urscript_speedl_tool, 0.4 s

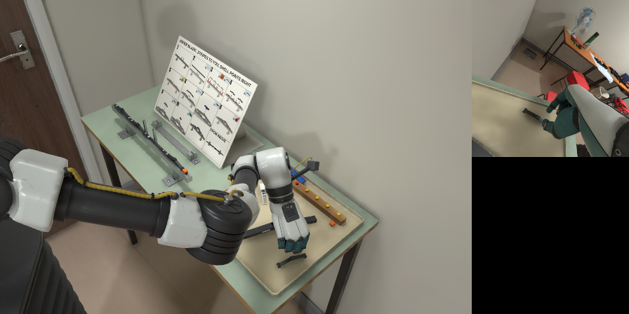R 139 841 579, -2 100 1, 41 2 -91, 6, tips 15 32 124, 16 61 126, 6 44 74, -10 41 66, -22 39 59. Base. Camera 916, 0 68 73, 100 0 0

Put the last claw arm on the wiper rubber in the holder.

speedl(in_tool([0.001, 0.006, 0.002, -0.03, 0.02, 0.05]), a=5)
rq_move(240)
set_thumb([0.000, 0.000, 0.000])
set_index([0.000, 0.000, 0.000])
set_middle([0.000, 0.000, 0.000])
set_ring([0.000, 0.000, 0.000])
set_little([0.000, 0.000, 0.000])
set_base([0.000, 0.000, 0.000])
